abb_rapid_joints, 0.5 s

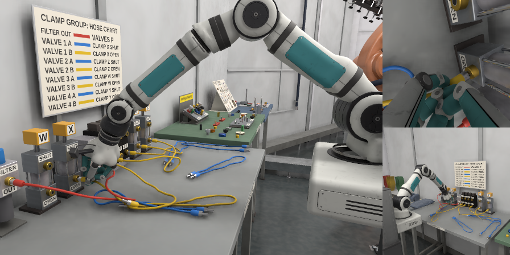R joints -17 45 85 -11 23 89, 764 200 51, 47 7 -88, 41 -90 15, 12, tips 0 -5 144, -20 7 93, 16 22 147, -4 9 147, 12 4 124. Torso joints 670. Base. Camera 159 806 393, 40 -89 -22, -91 -41 1
MoveAbsJ [-17.2,44.6,84.9,-10.9,22.9,89.4], vmax, fine, tool0;
g_MoveTo 12.2;
Set_thumb [0.0,-5.3,144.2];
Set_index [-20.0,6.8,93.0];
Set_middle [16.2,22.3,146.7];
Set_ring [-3.7,8.6,147.4];
Set_little [12.5,3.7,124.3];
Set_torso [670.4];
Set_base [0.0,0.0,0.0];

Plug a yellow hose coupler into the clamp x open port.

MoveAbsJ [-17.1,44.5,84.7,-11.0,22.7,89.4], vmax, fine, tool0;
g_MoveTo 25.5;
Set_thumb [0.0,-17.1,145.5];
Set_index [-20.0,6.7,93.9];
Set_middle [15.3,20.9,146.6];
Set_ring [-9.9,13.9,147.0];
Set_little [12.7,3.6,124.0];
Set_base [-0.1,-0.1,0.0];
